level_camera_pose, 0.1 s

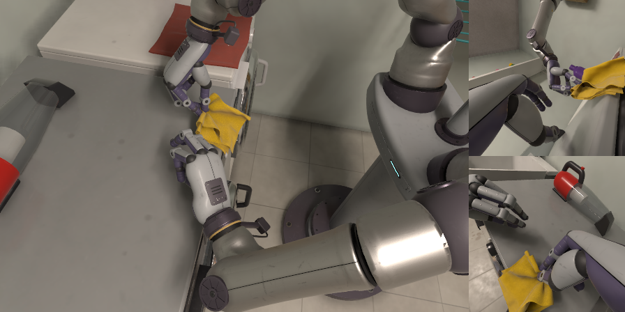R -50 514 471, 30 94 -13, -90 24 -35, 0, tips 19 42 137, 23 57 139, 5 51 135, -11 28 70. L -75 508 337, -62 44 64, 0 83 -56, 40, tips 17 -23 137, 25 -80 138, 6 -80 138, -11 -31 88. Camera 574, 4 83 56, 100 -5 0
R488629368530594487410524465000t500500500i500500500m500500500r500500500 L481627334438544564500583444040t500500500i500500500m500500500r500500500

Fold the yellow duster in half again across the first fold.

Rt503540479i498476489m500487491r500500499 L481627334438544564500583444041t500501499
